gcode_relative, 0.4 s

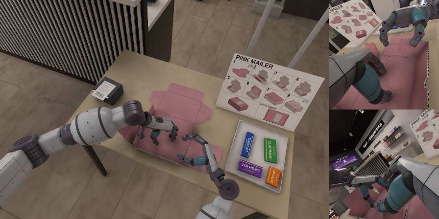R 704 -159 96, -4 97 -23, 96 10 27, 60, tips 24 19 153, 30 99 155, 6 99 154. L 738 -54 24, -11 -13 -99, -67 74 -2, 55, tips 22 -20 153, 30 -96 154, 6 -95 154. Base. Camera 290 -219 993, 52 20 -83, 40 -92 3

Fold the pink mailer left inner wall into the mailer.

T1 G91 G1 X29.8 Y0.1 Z-9.5 A1.4 B0.1 C-2.6 S56.8
T1 M100 (thumb) -2.1 -1.7 0.2
T2 G91 G1 X0.0 Y0.0 Z0.0 A0.0 B0.0 C0.0 S58.2
T2 M100 (thumb) -0.5 1.1 -0.2
T2 M100 (middle) -0.9 -2.5 0.6
